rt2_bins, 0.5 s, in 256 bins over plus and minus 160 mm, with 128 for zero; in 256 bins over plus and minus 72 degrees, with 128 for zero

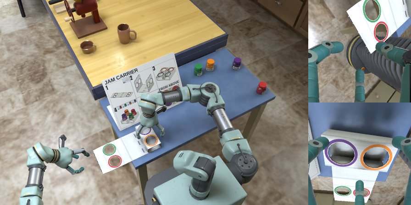R 484 -24 899, 1 2 -100, -93 37 0, 115, tips 0 -64 147, 58 33 146, -57 33 146. L 480 339 912, 1 -58 -82, 2 -82 58, 62, tips 0 39 147, 34 -19 146, -34 -19 146. Base. Camera -232 274 2143, 55 -25 -79, -45 -89 -3

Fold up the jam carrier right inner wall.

0 129 134 131 136 112 220 97 128 130 128 120 124 128 135 124 128 128 128 128 128 128 128 143 128 128 128 128 128 128 128 128 128 128 128 128
